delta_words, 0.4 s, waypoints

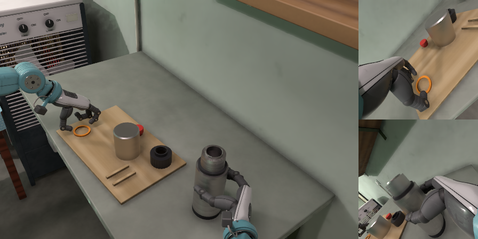R 95 568 508, -64 17 75, 76 -1 65, 64, tips 15 9 124, 21 88 126, 4 88 125. L -276 645 782, 0 100 0, -86 0 -51, 33, tips 15 -13 111, 16 -79 109, 6 -44 74. Camera 673, 2 61 79, 100 -4 0

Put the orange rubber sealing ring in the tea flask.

R right 0 close 15t502537492i499476497m500485497 L down 5 close 2t500498497i500499499m500500501
